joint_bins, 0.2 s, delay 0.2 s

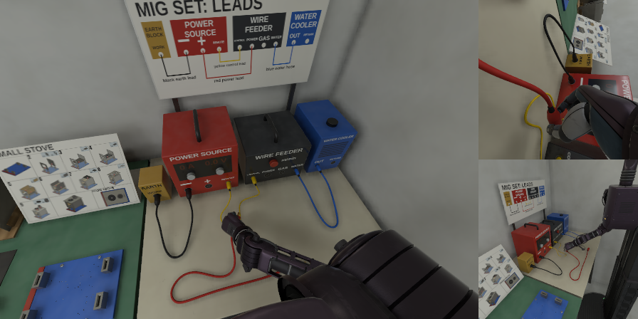R joints -13 28 -35 109 -33 -46 5, 378 -156 70, 46 -51 -72, 74 67 0, 9, tips 13 25 104, 13 54 105, 6 38 53, -9 36 47, -18 35 43. Torso joints 891. Base. Head -27 50. Camera 118 -38 758, 57 -29 -77, -45 -89 0

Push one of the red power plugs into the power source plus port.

158 133 107 110 158 146 109 0 128 128 128 128 128 128 128 128 128 128 128 128 128 128 128 128 128 128 128 128 128
